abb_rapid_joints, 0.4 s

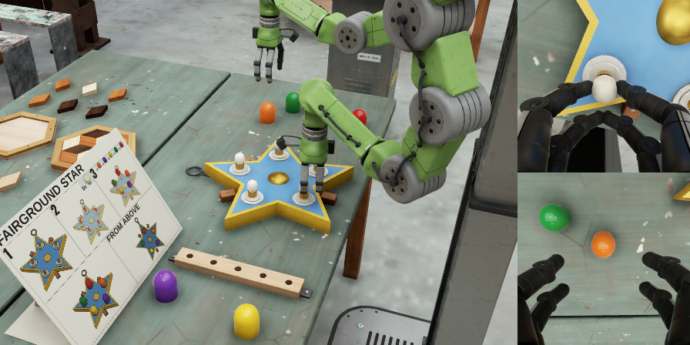R joints 22 19 34 53 130 135 18, 559 -388 176, 0 0 -100, 0 100 0, 82, tips 18 -49 147, 18 49 147, -18 49 147, -18 -49 147. L joints -37 -29 34 98 132 131 -87, 302 32 84, -1 0 -100, 23 -97 0, 20, tips 20 18 146, 18 -18 146, -18 -6 145, -18 5 146. Torso joints 824. Base. Camera 29 1187 941, 28 -77 -57, -94 -34 0
T_ROB_R: MoveAbsJ [21.7,19.0,33.8,53.3,129.8,134.9,18.0], vmax, fine, tool0;
T_ROB_R: g_MoveTo 81.6;
T_ROB_R: Set_thumb [18.4,-49.0,146.6];
T_ROB_R: Set_index [18.4,48.6,146.8];
T_ROB_R: Set_middle [-18.4,48.6,146.8];
T_ROB_R: Set_ring [-18.4,-48.7,146.8];
T_ROB_L: MoveAbsJ [-36.8,-28.8,34.2,98.3,132.5,131.0,-87.4], vmax, fine, tool0;
T_ROB_L: g_MoveTo 19.6;
T_ROB_L: Set_thumb [19.6,18.0,146.3];
T_ROB_L: Set_index [18.4,-17.5,146.4];
T_ROB_L: Set_middle [-18.4,-5.5,145.3];
T_ROB_L: Set_ring [-18.4,5.1,145.6];
Set_torso [823.9];
Set_base [0.0,0.0,0.0];

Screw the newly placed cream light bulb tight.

T_ROB_R: MoveAbsJ [21.7,18.8,34.0,53.5,129.7,135.0,17.9], vmax, fine, tool0;
T_ROB_R: g_MoveTo 81.9;
T_ROB_R: Set_thumb [18.4,-49.2,146.6];
T_ROB_R: Set_index [18.4,49.0,146.8];
T_ROB_R: Set_middle [-18.4,49.0,146.8];
T_ROB_R: Set_ring [-18.4,-49.0,146.8];
T_ROB_L: MoveAbsJ [-36.2,-31.1,37.1,97.2,132.9,130.2,-107.5], vmax, fine, tool0;
T_ROB_L: g_MoveTo 5.0;
T_ROB_L: Set_thumb [18.7,4.1,140.6];
T_ROB_L: Set_index [18.4,1.6,138.9];
T_ROB_L: Set_middle [-18.4,11.6,136.2];
T_ROB_L: Set_ring [-18.4,-12.1,136.4];
